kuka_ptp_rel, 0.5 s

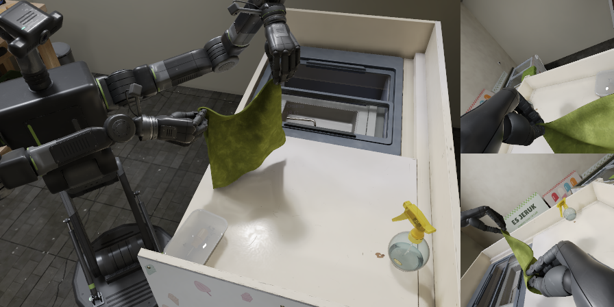R joints 107 -8 -89 87 -109 21 -61, 306 366 264, -50 80 -32, 86 51 -8, 0, tips 15 42 125, 27 50 126, 4 48 126, -13 47 122, -28 49 109. L joints 134 86 -77 75 100 -98 -15, 351 572 335, 21 -11 -97, -95 20 -23, 0, tips 13 -39 125, 17 -51 126, 4 -49 125, -13 -47 122, -28 -49 109. Torso joints 320. Camera 1079 104 919, -65 28 -70, 45 89 -5

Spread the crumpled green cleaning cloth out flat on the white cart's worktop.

R: PTP_REL {A1 10.58, A2 -5.15, A3 1.10, A4 -3.64, A5 -2.09, A6 3.33, A7 15.92}
L: PTP_REL {A1 8.46, A2 -3.36, A3 -7.98, A4 -17.27, A5 -4.48, A6 -1.99, A7 -15.87}
